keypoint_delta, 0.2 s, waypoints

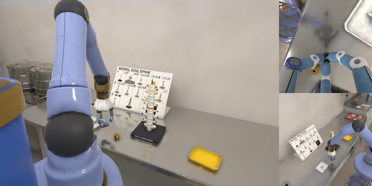R -168 463 764, 0 100 -1, 41 1 91, 9, tips 0 -11 146, 13 7 145, -10 7 145. Base. Camera 525, 1 35 94, 100 -4 0

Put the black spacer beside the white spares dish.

R500523499503499510495499493t501503499i493496496m505497498
